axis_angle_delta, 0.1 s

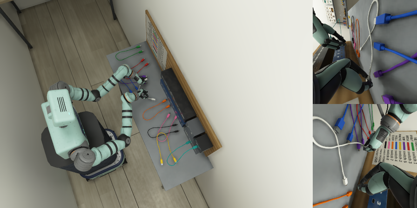R 577 74 937, 56 -43 -71, 61 80 0, 0, tips 13 32 105, 14 47 106, 5 36 63. L 623 227 889, 70 10 -70, -14 99 0, 2, tips 13 -29 104, 14 -48 106, 5 -38 53. Base. Camera 326 -549 2576, 16 31 -94, 91 -42 2

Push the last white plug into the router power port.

right position: 0.0 0.0 0.0; thumb: 0.0 0.1 0.1; index: 0.0 0.0 0.0; middle: 0.0 0.0 0.0
left position: 0.1 -0.6 0.0; gripper: 0.0; thumb: 0.1 -1.1 -0.3; index: 0.2 1.1 -0.4; middle: 0.0 0.0 0.0
base: -0.1 0.4 0.0
